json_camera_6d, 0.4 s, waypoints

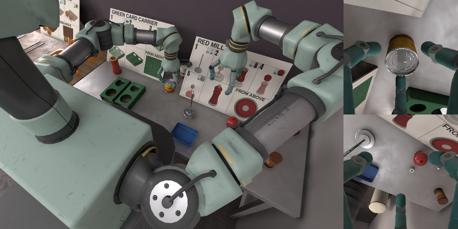R 213 -130 669, 0 59 81, 86 41 -29, 90, tips 0 -53 147, 46 26 147, -46 26 147. L -4 -177 894, 0 60 80, 39 74 -55, 64, tips 0 41 146, 35 -20 146, -34 -20 146. Base. Camera 682, 0 -59 -81
{"right": {"position": [0.213, -0.130, 0.669], "rotation": [0.504, -0.696, 0.511, 0.864, 0.409, -0.295], "gripper": 0.090, "thumb": [0.000, -0.053, 0.147], "index": [0.046, 0.026, 0.147], "middle": [-0.046, 0.026, 0.147]}, "left": {"position": [-0.004, -0.177, 0.894], "rotation": [0.919, -0.315, 0.237, 0.395, 0.738, -0.547], "gripper": 0.064, "thumb": [0.000, 0.041, 0.146], "index": [0.035, -0.020, 0.146], "middle": [-0.034, -0.020, 0.146]}, "base": [0.000, 0.000, 0.000]}

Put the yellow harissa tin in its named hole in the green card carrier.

{"right": {"position": [0.213, -0.130, 0.669], "rotation": [0.504, -0.697, 0.510, 0.864, 0.408, -0.296], "gripper": 0.090, "thumb": [0.000, -0.053, 0.147], "index": [0.046, 0.026, 0.147], "middle": [-0.045, 0.027, 0.147]}, "left": {"position": [-0.004, -0.170, 0.904], "rotation": [0.919, -0.316, 0.236, 0.394, 0.739, -0.547], "gripper": 0.068, "thumb": [0.000, 0.042, 0.147], "index": [0.037, -0.021, 0.147], "middle": [-0.036, -0.021, 0.147]}, "base": [0.000, 0.000, 0.000]}
